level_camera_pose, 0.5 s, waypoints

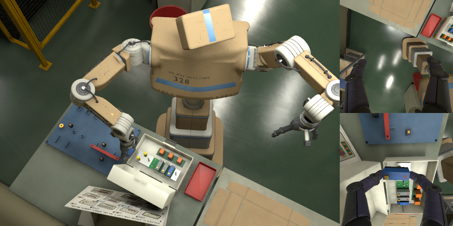R -211 1551 536, -1 100 0, 53 1 85, 49, tips 0 -33 145, 0 32 146. L 447 1201 471, 0 100 0, -100 0 8, 126, tips 0 75 146, 0 -74 147. Base. Camera 1718, -1 90 43, 100 1 0
R447888384499600500553501585049t500500500i500500500 L612800368500600500400500508126t500500500i500500500 B500500500

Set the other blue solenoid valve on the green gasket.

R474895378499600499547501588034t500526492i500462486
